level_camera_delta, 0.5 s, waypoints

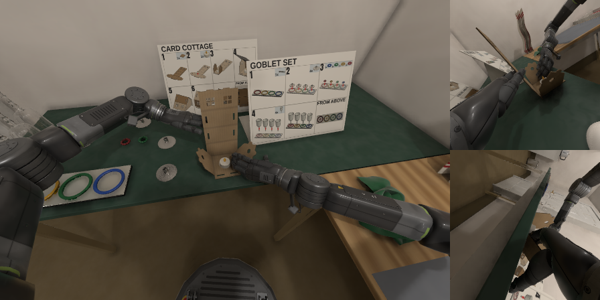R 87 459 339, -16 34 93, -99 -1 -17, 96, tips 15 -13 123, 21 108 123, 4 106 125, -12 107 121, -28 105 102. L -120 421 404, 38 91 -19, -92 38 -5, 29, tips 56 -104 74, 26 -143 97, 4 -153 102, -18 -144 98, -39 -121 88. Base. Head 3 40. Camera 474, -1 77 64, 100 1 0

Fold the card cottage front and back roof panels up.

R500502500500500499500t500500500i504504497m500500500r500500500l500500500 L503498479494503500501t500499500i501500500m500500500r500500500l499498497 B500500500
